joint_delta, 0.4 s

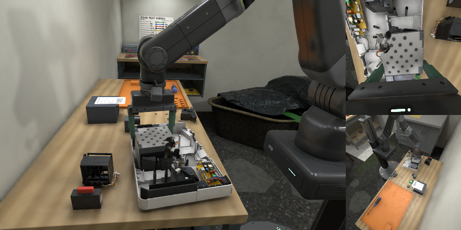R joints -6 43 83 0 53 -97, 582 -7 86, 0 0 -100, 97 23 0, 100. Torso joints 490. Camera 566 523 379, -7 -91 -41, -100 6 5

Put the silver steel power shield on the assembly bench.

R500489498500513500490
